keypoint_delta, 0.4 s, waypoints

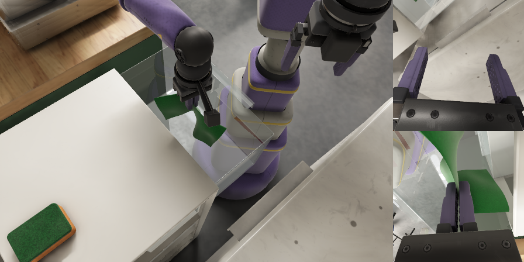R 14 549 335, 0 100 0, -88 0 -48, 2. L 185 329 271, 0 100 0, 100 0 -8, 68. Camera 1464, 4 90 44, 100 -5 0

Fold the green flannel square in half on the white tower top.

R522579477504500485508501511 L500500500500500500500500500
